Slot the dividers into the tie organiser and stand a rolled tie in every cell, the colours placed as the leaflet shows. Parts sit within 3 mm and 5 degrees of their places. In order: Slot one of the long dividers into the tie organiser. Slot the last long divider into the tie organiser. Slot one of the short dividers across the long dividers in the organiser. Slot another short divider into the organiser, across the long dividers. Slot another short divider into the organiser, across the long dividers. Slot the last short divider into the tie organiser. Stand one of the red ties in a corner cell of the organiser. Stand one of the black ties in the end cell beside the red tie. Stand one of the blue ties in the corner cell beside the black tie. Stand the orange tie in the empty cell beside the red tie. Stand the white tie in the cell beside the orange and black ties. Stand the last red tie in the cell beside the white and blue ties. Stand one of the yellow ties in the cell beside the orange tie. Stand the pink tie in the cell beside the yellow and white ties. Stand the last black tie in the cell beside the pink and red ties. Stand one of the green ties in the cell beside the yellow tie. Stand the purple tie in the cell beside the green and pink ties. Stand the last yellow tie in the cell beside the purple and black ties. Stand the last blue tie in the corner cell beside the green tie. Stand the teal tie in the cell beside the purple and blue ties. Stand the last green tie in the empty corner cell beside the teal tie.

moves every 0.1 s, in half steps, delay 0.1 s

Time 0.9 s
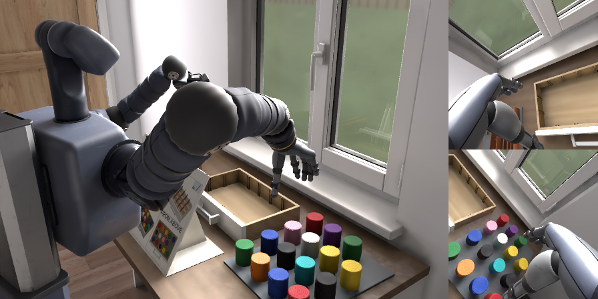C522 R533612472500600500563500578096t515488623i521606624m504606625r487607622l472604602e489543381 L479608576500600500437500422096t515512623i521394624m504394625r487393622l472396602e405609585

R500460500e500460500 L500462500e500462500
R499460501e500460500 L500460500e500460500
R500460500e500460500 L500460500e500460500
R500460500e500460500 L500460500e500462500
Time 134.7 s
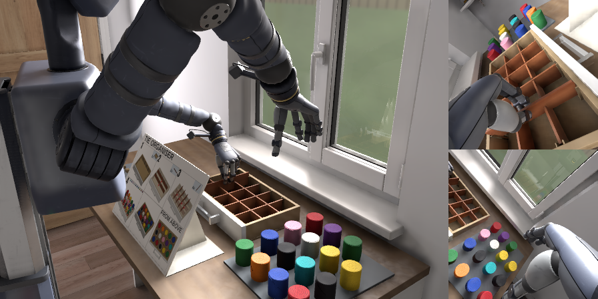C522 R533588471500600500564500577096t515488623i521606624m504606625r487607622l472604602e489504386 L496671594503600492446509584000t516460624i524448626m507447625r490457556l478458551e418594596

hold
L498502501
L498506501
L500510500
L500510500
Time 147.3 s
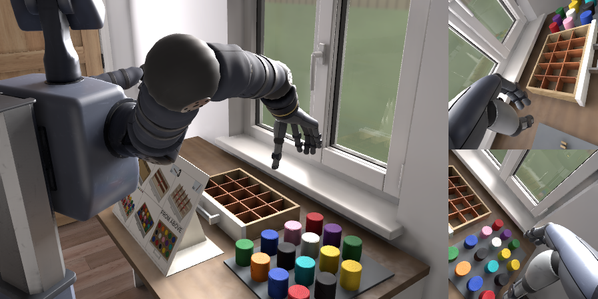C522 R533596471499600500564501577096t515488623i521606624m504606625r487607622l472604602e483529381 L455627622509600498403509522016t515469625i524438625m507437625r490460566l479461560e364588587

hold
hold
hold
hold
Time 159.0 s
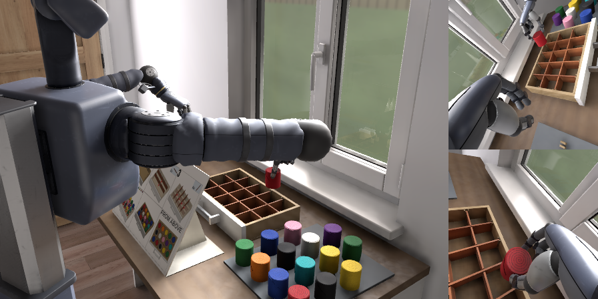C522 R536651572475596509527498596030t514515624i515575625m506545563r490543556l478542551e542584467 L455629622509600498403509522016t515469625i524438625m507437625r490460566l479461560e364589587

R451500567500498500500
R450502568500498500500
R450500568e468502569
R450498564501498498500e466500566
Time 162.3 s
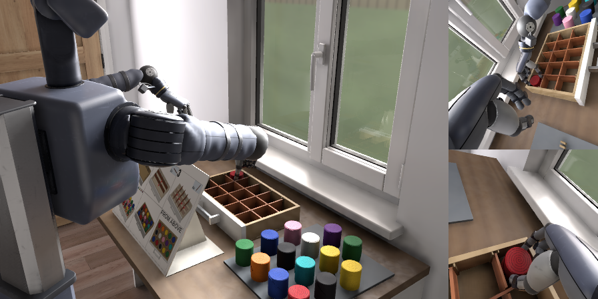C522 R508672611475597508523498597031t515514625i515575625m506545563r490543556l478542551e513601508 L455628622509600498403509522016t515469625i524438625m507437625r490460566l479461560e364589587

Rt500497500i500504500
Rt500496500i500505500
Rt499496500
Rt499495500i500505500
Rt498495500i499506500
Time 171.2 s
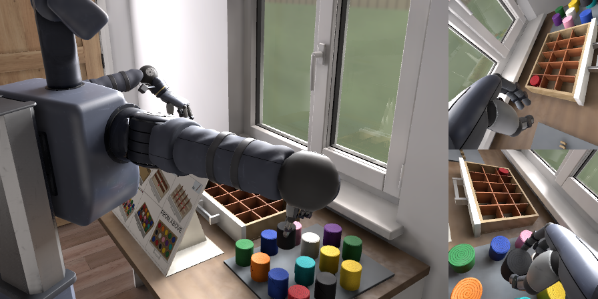C522 R537654495476597507523499597031t514514624i515575625m506545563r490543556l478542551e528574398 L455628622509600498403509522016t515469625i524438625m507437625r490460566l479461560e364589587

R466482582
R465496588
R463498587e539512577
R464496585e537506581
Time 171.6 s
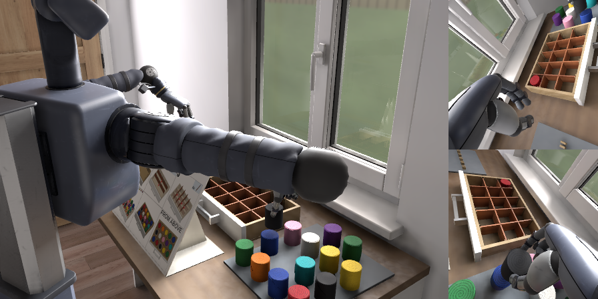C522 R530651513475597506522499598031t514515624i515575625m506545563r490543556l478542551e535577409 L455628622509600498403509522016t515469625i524438625m507437625r490460566l479461560e364589587

R464500585e533506585
R464502585e526510588
R464502585e521510590
R463500582
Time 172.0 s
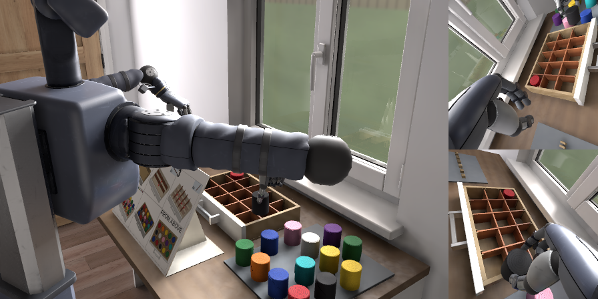C522 R522651533475597507522499598031t514515624i515575625m506545563r490543556l478542551e542579428 L455628622509600498403509522016t515469625i524438625m507437625r490460566l479461560e364589587

R463496582
R466496582
R468500583
R466502582500502500500
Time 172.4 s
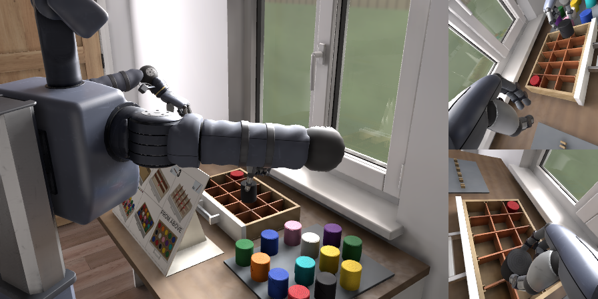C522 R514651551475597507522499597031t514515624i515575625m506545563r490543556l478542551e544581448 L455628622509600498403509522016t515469625i524438625m507437625r490460566l479461560e364589587

R467500584
R466498586e482504589
R463496587e478502589
R462496584e473504586
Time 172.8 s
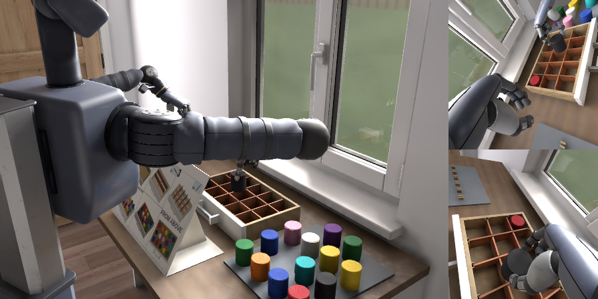C522 R506651570475597506523500597031t514515624i515575625m506545563r490543556l478542551e542584468 L455628622509600498403509522016t515469625i524438625m507437625r490460566l479461560e364589587

R462500584e467508580
R464500585e460508583
R465502583e456508579
R468500583e452508574
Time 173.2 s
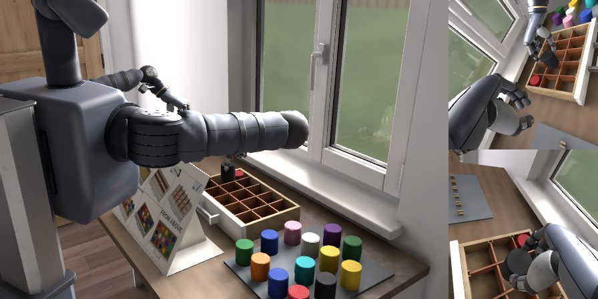C522 R498651589475597506523500597031t514515624i515575625m506545563r490543556l478542551e534585487 L455629622509600498403509522016t515469625i524438625m507437625r490460566l479461560e364589587

R475506566
R484518541
R495534520
R502548505
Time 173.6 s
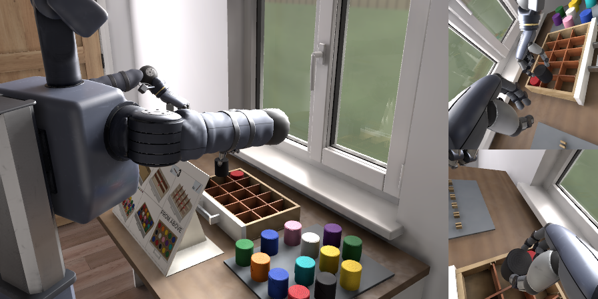C522 R493654602475597506523500597031t514515624i515575625m506545563r490543556l478542551e525587500 L455629623509600498403509522016t515469625i524438625m507437625r490460566l479461560e364589587

R503554499
R498552499
R500542500
R499530502
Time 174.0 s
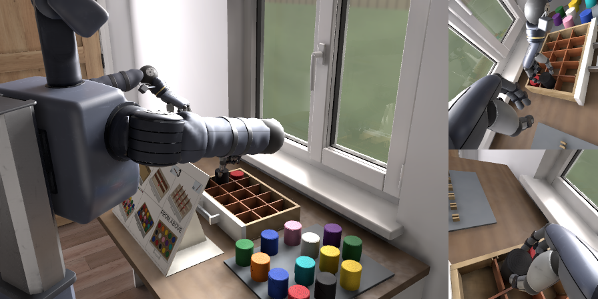C522 R493665602475597506523499597031t514515624i515575625m506545563r490543556l478542551e522594501 L455628622509600498403509522016t515469625i524438625m507437625r490460566l479461560e364589587

R500516500e495504504
Re501496503
hold
hold
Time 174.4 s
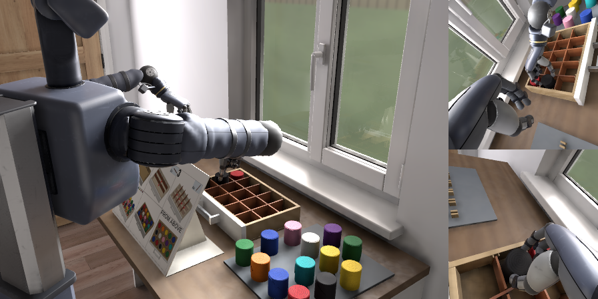C522 R493668602475597507523499597031t514515624i515575625m506545563r490543556l478542551e521596502 L455629622509600498403509522016t515469625i524438625m507437625r490460566l479461560e364589587

R500504500
R498512499
R498514499
R500512500
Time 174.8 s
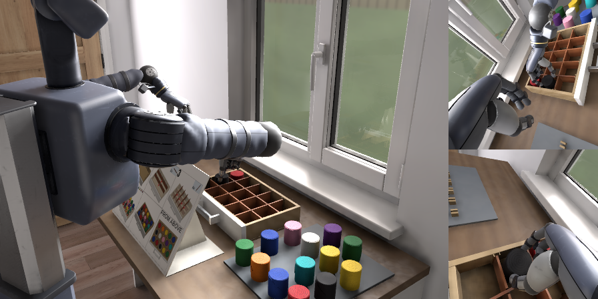C522 R493670602475597507523499597031t514515624i515575625m506545563r490543556l478542551e521597502 L455628622509600498403509522016t515469625i524438625m507437625r490460566l479461560e364589587

R500510500
R499508497
hold
hold
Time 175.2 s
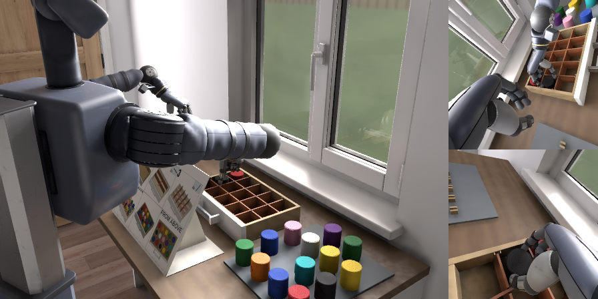C522 R493672602475597507523499597031t514515624i515575625m506545563r490543556l478542551e520598502 L455628622509600498403509522016t515469625i524438625m507437625r490460566l479461560e364589587

hold
Rt500506499i501494499
Rt500501500i500500501
Rt500499500i500501500
Rt500497500i500502500
Rt500496500i500503499
Ri500503500
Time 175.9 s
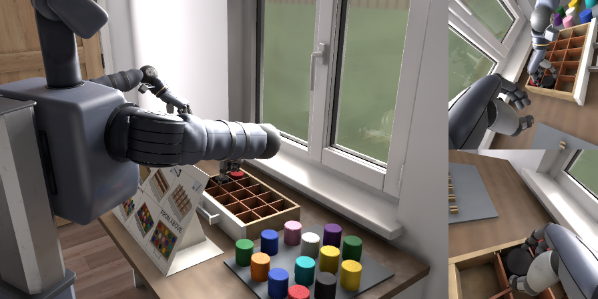C522 R493672602475597507523499597034t514512624i515578625m506545563r490543556l478542551e520598502 L455628622509600498403509522016t515469625i524438625m507437625r490460566l479461560e364589587

Rt500499500i500503500m500500501r500500501
hold
Ri500504500
hold
Ri500504500
Ri500505500
Rt500498500
R501494503
R501482503i500506500
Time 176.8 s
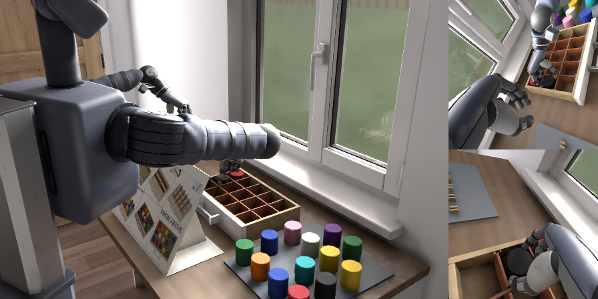C522 R493672602475597507523499597035t515512624i515579625m506545564r490543557l478542551e520598502 L455628622509600498403509522016t515469625i524438625m507437625r490460566l479461560e364589587

R501468503t500499500
R500456500t500501500
R506448481i500498500m500499504r500498503l501498502
R517446445i500497500m500498507r500499504l500499503e550462452
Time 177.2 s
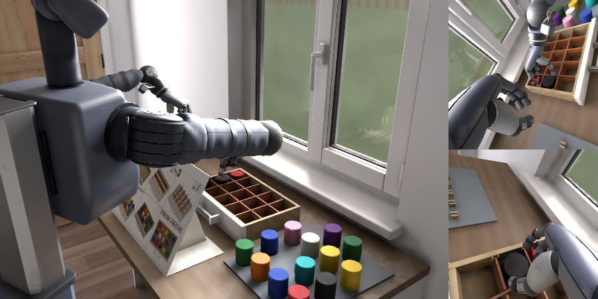C522 R493666602475597507523499597040t515510624i515585625m506545564r490543557l478542551e522595501 L455628622509600498403509522016t515469625i524438625m507437625r490460566l479461560e364589587

R530458418t500501500m500498508r500499504l500499504e561464428
R537480406500496500500m500500506l500499503e557478415
R538496404499494502500r500500502e549488413
R533502404499494502500m500500502r500500502l501498503e543490412
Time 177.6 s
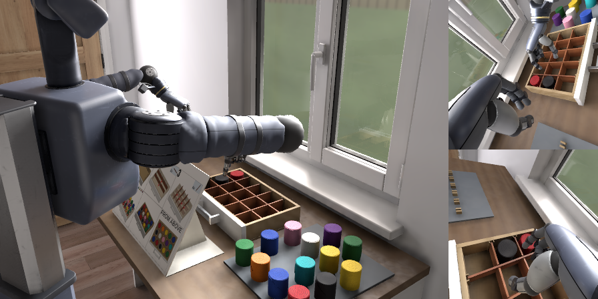C522 R499657587476597507522498597036t515511624i515582625m506543572r490541561l478540555e533588487 L455628622509600498403509522016t515469625i524438625m507437625r490460566l479461560e364589587

R531504403499494502500r500500502e536490410
R534504402499494502500r500500502l501499502
R537502401500494500500r500500502l500500501
R537504401498494499500l500501501
